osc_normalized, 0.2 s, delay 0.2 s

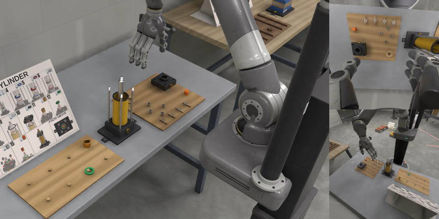R 629 -180 247, 0 1 -100, 0 100 1, 130, tips 0 -79 177, 30 73 178, 0 74 178, -30 76 179. Base. Camera -253 967 1101, 44 -65 -62, -78 -62 10

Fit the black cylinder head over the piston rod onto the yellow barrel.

[0.046, -0.269, -0.118, 0.002, -0.006, 0.002, -0.55, 0.000, 0.019, 0.003, 0.000, -0.014, 0.000, 0.000, -0.015, 0.000, 0.000, -0.027, 0.002, 0.000, 0.000, 0.000]
